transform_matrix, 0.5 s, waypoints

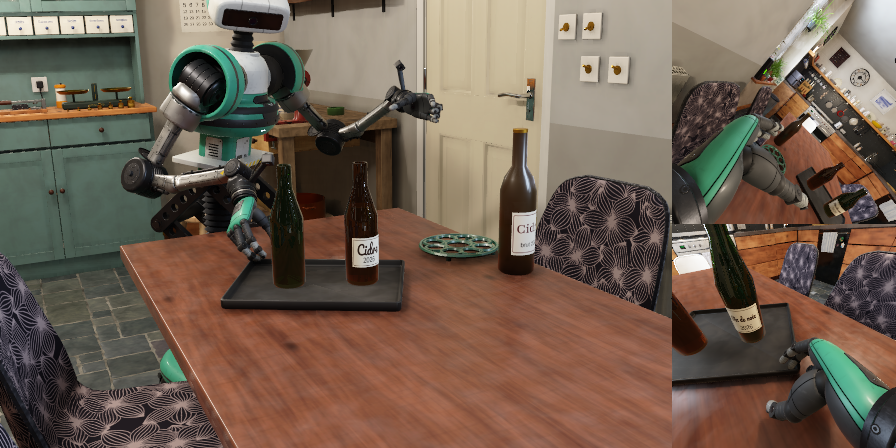R 347 -474 785, 62 -4 -78, -11 -99 -4, 60, tips 15 9 124, 24 84 125, 4 84 125, -10 41 66, -21 39 60. L 542 51 1050, -3 -99 -13, -100 4 -3, 96, tips 15 12 123, 21 -106 124, 4 -106 125, -13 -107 122, -28 -104 102. Camera 1050 -1851 1238, -35 90 -25, 93 36 -3
right matrix: 0.774 -0.111 0.623 0.347 -0.113 -0.993 -0.037 -0.474 0.623 -0.042 -0.781 0.785; gripper: 0.060; thumb: 0.015 0.009 0.124; index: 0.024 0.084 0.125; middle: 0.004 0.084 0.125; ring: -0.010 0.041 0.066; little: -0.021 0.039 0.060
left matrix: -0.038 -0.999 -0.032 0.542 -0.130 0.037 -0.991 0.051 0.991 -0.033 -0.131 1.050; gripper: 0.096; thumb: 0.015 0.012 0.123; index: 0.021 -0.106 0.124; middle: 0.004 -0.106 0.125; ring: -0.013 -0.107 0.122; little: -0.028 -0.104 0.102

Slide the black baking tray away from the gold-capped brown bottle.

right matrix: 0.788 -0.022 0.615 0.418 0.011 -0.999 -0.049 -0.463 0.615 0.046 -0.787 0.814; gripper: 0.045; thumb: 0.015 0.015 0.124; index: 0.023 0.078 0.125; middle: 0.006 0.077 0.124; little: -0.021 0.039 0.061
left matrix: -0.033 -0.999 -0.033 0.541 -0.125 0.037 -0.992 0.052 0.992 -0.029 -0.126 1.051
